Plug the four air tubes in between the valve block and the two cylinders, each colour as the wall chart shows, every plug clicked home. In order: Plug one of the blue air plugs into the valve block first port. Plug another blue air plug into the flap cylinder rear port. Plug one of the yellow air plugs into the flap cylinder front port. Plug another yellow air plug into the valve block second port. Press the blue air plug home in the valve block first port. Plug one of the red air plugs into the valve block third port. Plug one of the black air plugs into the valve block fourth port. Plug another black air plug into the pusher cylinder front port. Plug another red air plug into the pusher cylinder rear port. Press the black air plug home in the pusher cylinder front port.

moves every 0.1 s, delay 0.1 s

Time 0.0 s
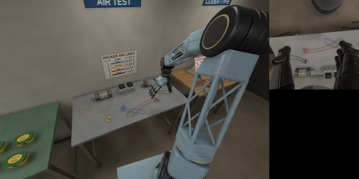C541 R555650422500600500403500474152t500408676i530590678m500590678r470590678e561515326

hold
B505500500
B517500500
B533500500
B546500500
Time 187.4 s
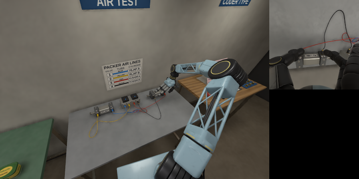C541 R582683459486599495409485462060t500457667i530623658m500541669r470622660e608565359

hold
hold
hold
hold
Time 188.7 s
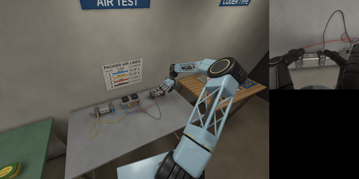C541 R581683458487599495409486462060t500458667i530623658m500541669r470622660e606563359

R479510502t500510493i500502498m500491493
R473514503502500499500t500508496m500490497e493503509
R471518505t500506498m500490499
R472520506502500500500t500504500m500494500
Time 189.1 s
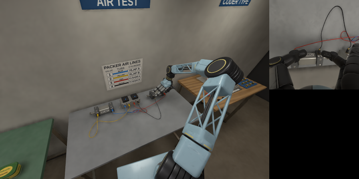C541 R573687459487599496409487462040t500467658i530622659m500530661r470621660e603564362

R475521507503500500500t500503501m500495500
R478522508503500500500t500504501
R482523509t500501500m500499499
R485525510503500500500t500504498i500501499m500494497r500502498
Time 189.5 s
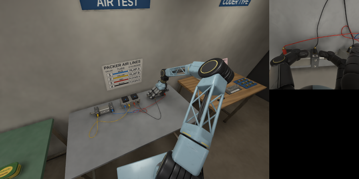C541 R562696462488599499408488461028t500472658i530622659m500523660r470621660e599568368

R489525510t500501500i500503497m500499500r500504496
R492522509503500500500i500503497r500504496
R495518508t500503499i500501499m500495498r500503497
R496514506502500501500t500501500i500503497m500501500r500505496
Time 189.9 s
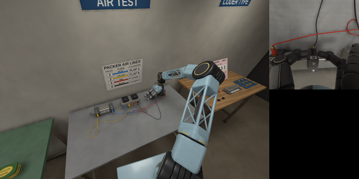C541 R557707467488599502408490461024t500474657i530621660m500521660r470620661e596574373

R497508503t500502501i500505496m500502501
R499504501t500501501
Ri500503497
hold
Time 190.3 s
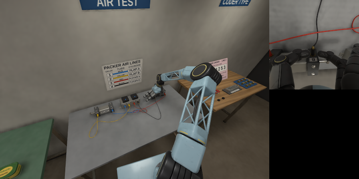C541 R556711468487599503409489461022t500475658i530624658m500521660r470623659e596577375

hold
Rr500502498
hold
R501502500
R501504500r500503497
R500507500
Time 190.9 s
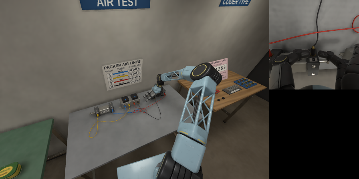C541 R556711468487599504409489461022t500476658i530624657m500521660r470622659e596578375

R500508500
R500508500
R500508500
R499508500
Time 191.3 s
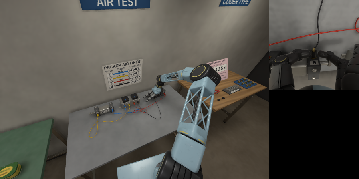C541 R556714468487599504409489461022t500476658i530624657m500521660r470623659e596579376

R499507500
R499505500
R499503500
hold
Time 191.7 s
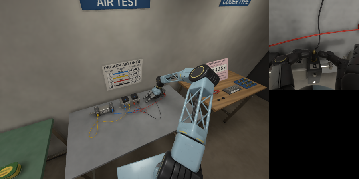C541 R556717469487599504409489461022t500476658i530624657m500521660r470623659e595581377

hold
Rr500502498
Rt500504500m500496500
Rt500505500m500495500
Rt500505500m500495500
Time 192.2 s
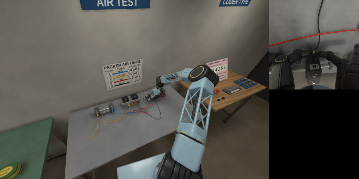C541 R556718469487599504409489461019t500478658i530624657m500520660r470622660e595581377

Rt500504500m500495500
Rt500498500m500495500
Rt500499499m500499499
R500500500t500505497i500496503m500491495r500501499
Rt500511494i500493506m500484490r500497502
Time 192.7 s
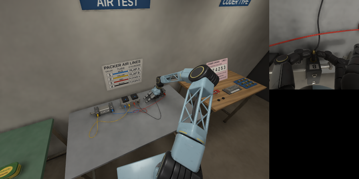C541 R556718469487599504409489461013t500479658i530624657m500515661r470622660e595581377

Rt500514492i500492506m500479486r500494505
Ri500492506m500480487r500493505
Rt500514493i500492506m500479487r500495504
Ri500492505m500479488r500496503
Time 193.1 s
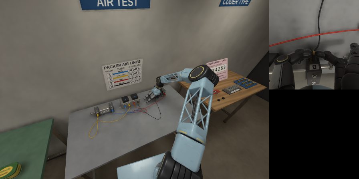C541 R556718469487599504409489461008t500482656i530616664m500513659r470613667e595582377

Ri500492505r500499501
Rt500513493i500492505
Ri500492505m500478487
Ri500492504
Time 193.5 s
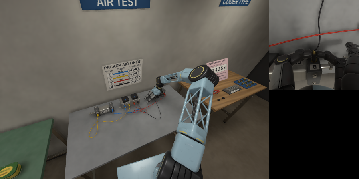C541 R556718469487599504409489461008t500482657i530606670m500514659r470608670e595582377

R499499501i500492504r500499500
R499499502
Ri500496502r500498501
R498500503r500495503
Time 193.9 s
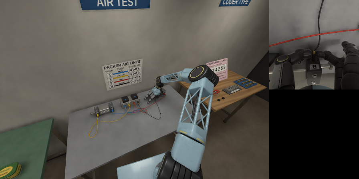C541 R556718469487599504409489461008t500482657i530597675m500514659r470607671e595582377

R498499504r500494503
R498499505
R497499505r500496502
R497499505r500496502
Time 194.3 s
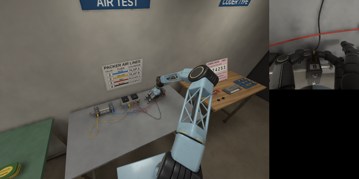C541 R556718469487599504409489461008t500483657i530595676m500514659r470601674e595582378

R497499505
R497499506
Rr500497501
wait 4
R498499505
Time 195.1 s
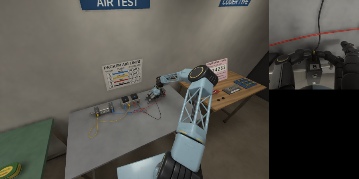C540 R556718469487599504408489461008t500483657i530595676m500514659r470595676e595582378

R498499504
R499498502
R499498501
R499499500
R500499499
R500499498
hold
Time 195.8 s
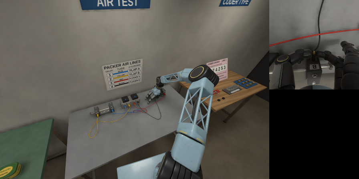C541 R556718469487599504409489461008t500483657i530595676m500514659r470595676e595581377

R501499498
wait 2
R500499499t500507497m500488494
Rt500499500m500499500
Rm500499500
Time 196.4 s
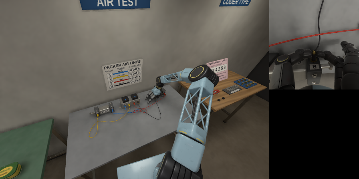C541 R556718469487599504409489461008t500482657i530595676m500514660r470595676e595581377

R500500499m500500499
Rt500500499m500500499
Rt500499499m500501499
Rt500495500i500502499m500505500r500502499
Rt500494501i500515492m500507500r500515492
Ri500520489m500505500r500517491
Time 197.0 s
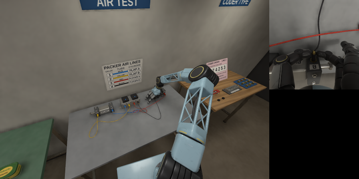C541 R556718468487599504409489461015t500479657i530595676m500517660r470595676e595581377

Rt500499500i500519488r500516490
Ri500515489r500515489
Rt500501500i500510492r500512490
R500499500t500499500i500506495m500501500r500509493
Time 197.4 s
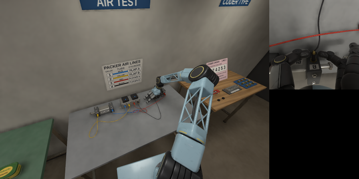C541 R556718468487599504409489461023t500475657i530618663m500522660r470615664e595581377

R502494499t500495501i500503497m500505500
R503487498t500492500m500508500
R504480495t500489501m500510500e506489491
R503475493499500501500t500488505i500501499m500511505
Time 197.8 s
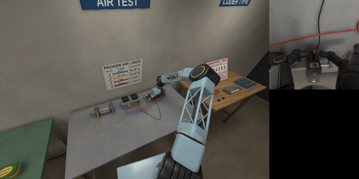C541 R556715468487599504409490461031t500472658i530624658m500526660r470625657e596579376

R503473490497500503500t500488510m500511510
R501473488496500505500t500488514m500510513
R500474487495500506500t500488513m500507511
R497474487495500506500t500489509m500510508
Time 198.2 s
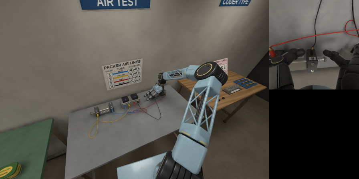C541 R558704464484599501409485461061t500457667i530624657m500541670r470624657e600574371

R496476487495500506500t500489504m500511504
R494476488494499506500t500490501m500512502
R492476488494499506500t500490499m500512500
R489477489494499507500t500490499m500512500
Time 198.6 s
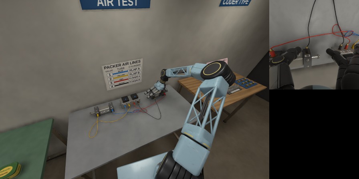C541 R556693459475597494411475462088t500443677i530624657m500554678r470624657e604570366

R487478488493499507500t500489500m500511500
R486479488493499506500t500488500m500511500
R485481489494499506500t500489500m500511500
R486485491495499505500t500489500m500511500
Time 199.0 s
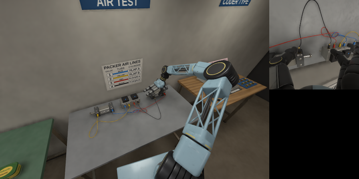C541 R550684453467593486414464464115t500430676i530624657m500568678r470624657e605569364

R489489493496499504500m500508500
R491492496497499503500t500493500
hold
Rm500501500
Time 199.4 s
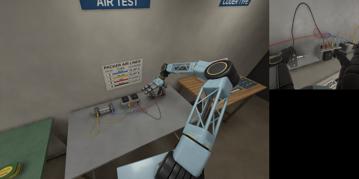C541 R545678450462590480417457465137t500419676i530624657m500580678r470624657e606569363

hold
hold
hold
hold
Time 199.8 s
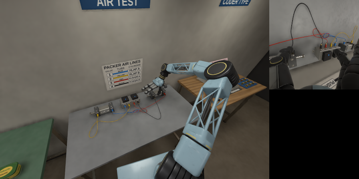C541 R545678450461590480417457465141t500417676i530624657m500581678r470624657e606569364

Rt500501500
hold
hold
hold
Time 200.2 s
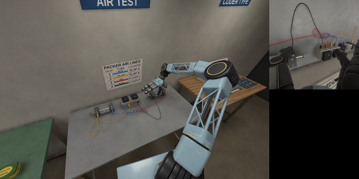C541 R545678450461590480417457465140t500418676i530624657m500581678r470624657e606569364

hold
hold
hold
hold
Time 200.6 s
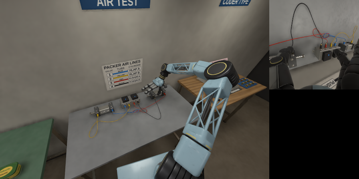C541 R545678450461590480417457465140t500418676i530624657m500581678r470624657e606569364

done
